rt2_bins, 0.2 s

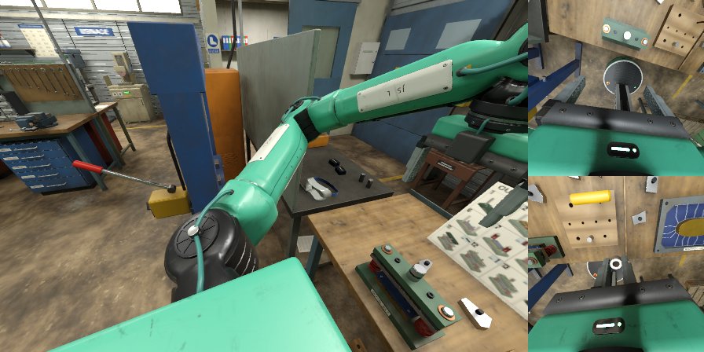R 551 -210 262, 0 0 -100, 0 -100 0, 20. L 464 191 433, 0 0 -100, 0 -100 0, 110. Base. Head 69 34. Camera 88 86 634, 30 77 -57, 93 -36 0

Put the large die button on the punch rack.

0 128 128 128 128 128 128 255 128 128 128 128 128 128 0 129 138 128 128 128
